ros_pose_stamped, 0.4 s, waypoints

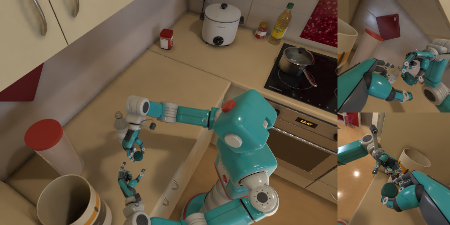R 385 -68 291, -25 43 -87, 87 50 0, 16, tips 9 13 82, 9 49 83, 4 30 41, -6 28 37, -14 27 34. L 406 -32 287, -57 -82 0, -82 57 0, 39, tips 10 2 82, 10 -64 83, 4 -29 49, -7 -26 43, -14 -26 39. Camera 369 265 933, -15 -59 -79, -97 25 0
right_pose: {position: {x: 0.3850, y: -0.0676, z: 0.2915}, orientation: {x: -0.484, y: -0.837, z: -0.129, w: 0.223}}
right_gripper: {position: 0.0165}
right_thumb: {thumb_x: 0.0090, thumb_y: 0.0128, thumb_z: 0.0819}
right_index: {index_x: 0.0092, index_y: 0.0486, index_z: 0.0826}
right_middle: {middle_x: 0.0040, middle_y: 0.0298, middle_z: 0.0413}
right_ring: {ring_x: -0.0065, ring_y: 0.0276, ring_z: 0.0370}
right_little: {little_x: -0.0143, little_y: 0.0272, little_z: 0.0338}
left_pose: {position: {x: 0.4064, y: -0.0319, z: 0.2872}, orientation: {x: 0.328, y: -0.627, z: 0.326, w: 0.627}}
left_gripper: {position: 0.0389}
left_thumb: {thumb_x: 0.0100, thumb_y: 0.0023, thumb_z: 0.0820}
left_index: {index_x: 0.0101, index_y: -0.0637, index_z: 0.0826}
left_middle: {middle_x: 0.0038, middle_y: -0.0293, middle_z: 0.0491}
left_ring: {ring_x: -0.0068, ring_y: -0.0263, ring_z: 0.0434}
left_little: {little_x: -0.0144, little_y: -0.0260, little_z: 0.0390}

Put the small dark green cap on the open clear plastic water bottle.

right_pose: {position: {x: 0.3847, y: -0.0681, z: 0.2910}, orientation: {x: -0.486, y: -0.835, z: -0.130, w: 0.222}}
right_gripper: {position: 0.0017}
right_thumb: {thumb_x: 0.0109, thumb_y: 0.0266, thumb_z: 0.0786}
right_index: {index_x: 0.0110, index_y: 0.0349, index_z: 0.0789}
right_middle: {middle_x: 0.0041, middle_y: 0.0299, middle_z: 0.0413}
right_ring: {ring_x: -0.0065, ring_y: 0.0286, ring_z: 0.0370}
right_little: {little_x: -0.0139, little_y: 0.0267, little_z: 0.0342}
left_pose: {position: {x: 0.3878, y: -0.0616, z: 0.2883}, orientation: {x: 0.328, y: -0.626, z: 0.328, w: 0.626}}
left_thumb: {thumb_x: 0.0100, thumb_y: 0.0016, thumb_z: 0.0822}
left_index: {index_x: 0.0101, index_y: -0.0644, index_z: 0.0828}
left_ring: {ring_x: -0.0069, ring_y: -0.0264, ring_z: 0.0442}
left_little: {little_x: -0.0141, little_y: -0.0260, little_z: 0.0394}
